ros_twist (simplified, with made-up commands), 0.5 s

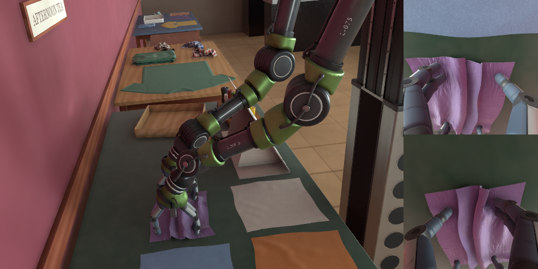R 521 -113 16, 0 1 -100, -100 9 1, 77, tips 0 -43 146, 12 49 146, -12 52 147. L 538 62 16, 0 0 -100, 100 -9 0, 94, tips 0 54 146, 12 -61 146, -12 -52 146. Base. Camera 513 968 743, -7 -90 -42, -99 11 -7

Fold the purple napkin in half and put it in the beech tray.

right_twist: {linear: {x: 0.001, y: 0.000, z: 0.000}, angular: {x: 0.00, y: 0.00, z: 0.00}}
right_gripper: {position: 0.095}
right_thumb: {thumb_x: 0.000, thumb_y: -0.021, thumb_z: -0.002}
right_index: {index_x: 0.000, index_y: 0.012, index_z: 0.001}
right_middle: {middle_x: 0.000, middle_y: 0.007, middle_z: -0.001}
left_twist: {linear: {x: 0.001, y: 0.000, z: 0.000}, angular: {x: 0.00, y: 0.00, z: 0.00}}
left_gripper: {position: 0.067}
left_thumb: {thumb_x: 0.000, thumb_y: -0.031, thumb_z: 0.000}
left_index: {index_x: 0.000, index_y: 0.036, index_z: 0.005}
left_middle: {middle_x: 0.000, middle_y: 0.025, middle_z: 0.001}
cmd_vel: {linear: {x: 0.000, y: 0.000}, angular: {z: 0.000}}
